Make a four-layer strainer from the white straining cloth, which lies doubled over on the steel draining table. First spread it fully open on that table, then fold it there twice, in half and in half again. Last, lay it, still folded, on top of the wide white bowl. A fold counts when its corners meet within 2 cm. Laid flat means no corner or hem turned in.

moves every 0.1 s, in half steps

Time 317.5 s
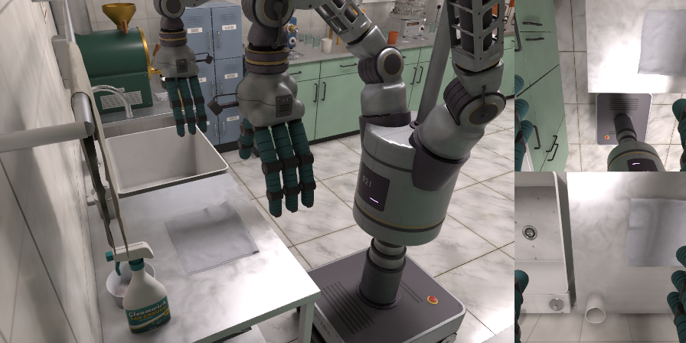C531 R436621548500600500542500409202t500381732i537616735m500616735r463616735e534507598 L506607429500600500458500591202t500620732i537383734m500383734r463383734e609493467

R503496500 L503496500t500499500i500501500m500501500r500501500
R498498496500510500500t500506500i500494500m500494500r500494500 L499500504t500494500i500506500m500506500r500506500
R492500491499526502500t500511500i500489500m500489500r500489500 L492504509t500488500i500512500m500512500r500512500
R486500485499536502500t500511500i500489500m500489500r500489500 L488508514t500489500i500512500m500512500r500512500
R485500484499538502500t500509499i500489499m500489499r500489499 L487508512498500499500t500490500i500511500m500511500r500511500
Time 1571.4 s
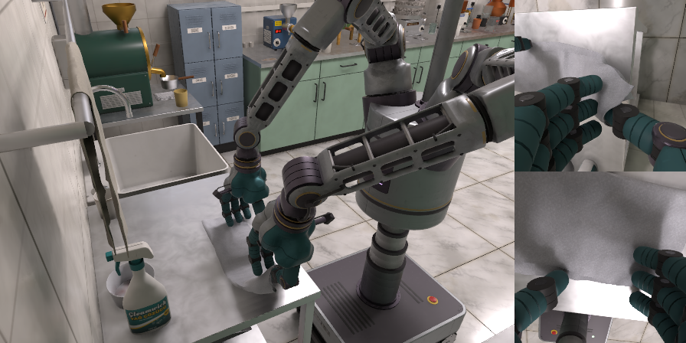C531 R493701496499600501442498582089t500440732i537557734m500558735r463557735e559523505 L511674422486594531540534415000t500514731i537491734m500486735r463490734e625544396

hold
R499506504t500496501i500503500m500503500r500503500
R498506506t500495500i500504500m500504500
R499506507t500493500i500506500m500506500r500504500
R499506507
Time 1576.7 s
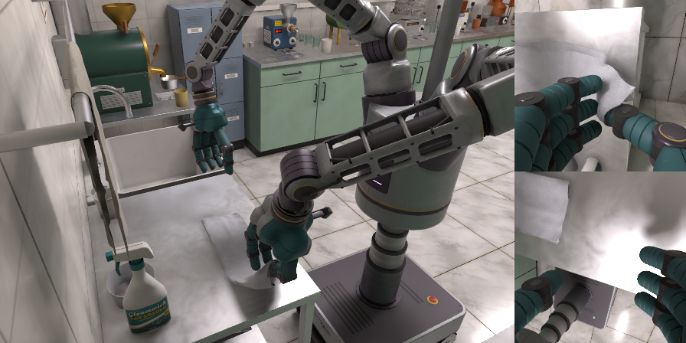C531 R466674554517595475443530576106t500432732i537566735m500566734r463565735e523507563 L509670424485594531540534415000t500514731i537491734m500486735r463490734e625542397

R534476577509472508500 L490464536497502500500
R534480574509470508500e519476503 L487468536
R533484571510468506500e518478500 L485468535498500499500
R534486574512468508500e516478503 L487470536
R535488573510470506500 L487472539498500499500
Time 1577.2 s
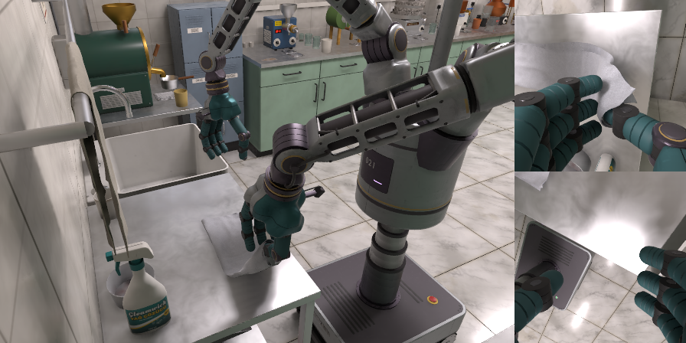C531 R474670573513598487421519559106t500432732i537566735m500566734r463565735e529497568 L506663434486595530540533415000t500514731i537491734m500486735r463490734e621535400

R538490575510470506500 L487474539497500497500
R538494578509468508500 L486474541e471492515
R538496578506466508500 L484476539496502499500e471492515
R540498579506464508500 L486478541494502498500e470490516
R540496579505464507500 L486478541494500498500
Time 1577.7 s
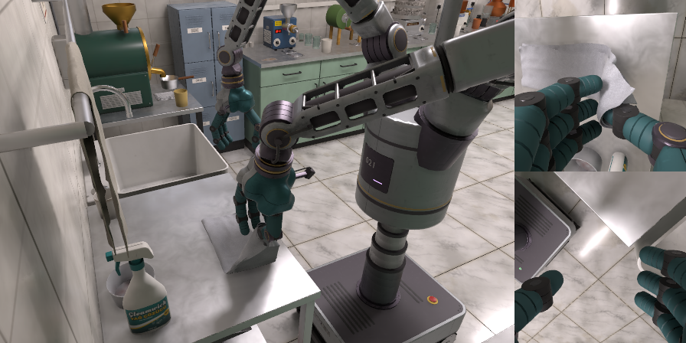C531 R484669593507600495406508532106t500432732i537566735m500566734r463565735e534489579 L502657444488596526540528413000t500514731i537491734m500486735r463490734e615530405

R541496581505464507500 L483480541494500498500
R541496578505464507500 L483480541493500496500
R539498574505466507500 L482480545491500498500
R534498561503472505500 L482484548490500496500
R526496546503480505500 L482488548488500495500
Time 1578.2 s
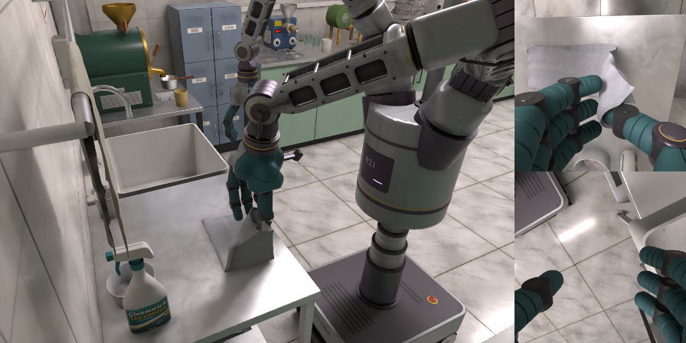C531 R493669612500600499400500502106t500432732i537566735m500566734r463565735e539482596 L497654455491598519542520411000t500514731i537491734m500486735r463490734e606524412

R515496526503490503500 L481492550488500495500
L481498547488500495500
L479506548487500494500e436504543
L479510548484500494500e431506549
L481512550482502493500e427506556
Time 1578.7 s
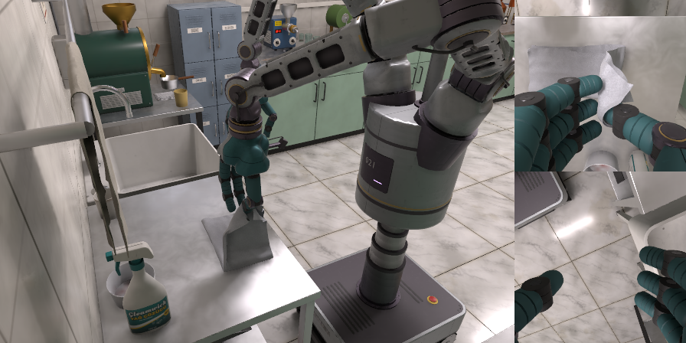C531 R494669614500600500400500500106t500432732i537566735m500566734r463565735e540482599 L491656467498600506543507410000t500514731i537491734m500486735r463490734e591522423

L482514551481502491500e425508562
R504498501 L482518551480500493500e425514565
L482520548481500494500
L482520545481500494500
L482520542481500494500
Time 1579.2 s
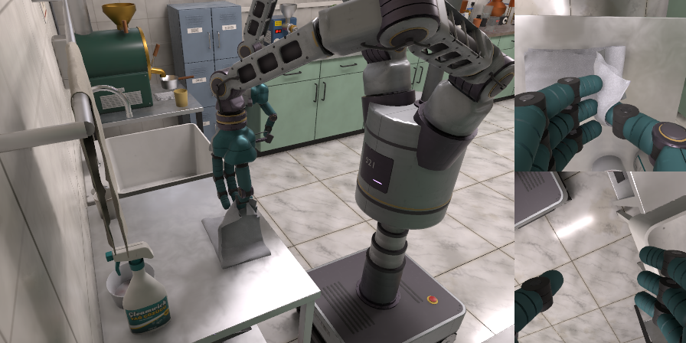C531 R494669615500600500400500500106t500432732i537566735m500566734r463565735e540482598 L486662480506599490542488410000t500514731i537491734m500486735r463490734e573525440

L483522544482500493500
L485524542484502494500
L485526542484502494500
L484530539481500494500
L484532539481500494500
